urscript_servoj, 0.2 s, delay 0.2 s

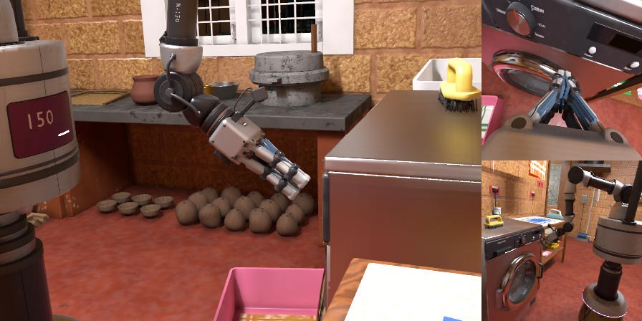R joints -23 72 115 15 -58 3, 547 154 747, 77 9 -63, 11 -99 0, 0. Torso joints 80. Camera 826 -724 1038, -38 89 -26, 92 38 -5
servoj([-0.3927, 1.2587, 2.0056, 0.2583, -1.0065, 0.0447])
rq_move(255)
set_torso([0.080])

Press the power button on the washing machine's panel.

servoj([-0.3438, 1.2347, 1.9754, 0.2592, -0.9363, 0.0254])
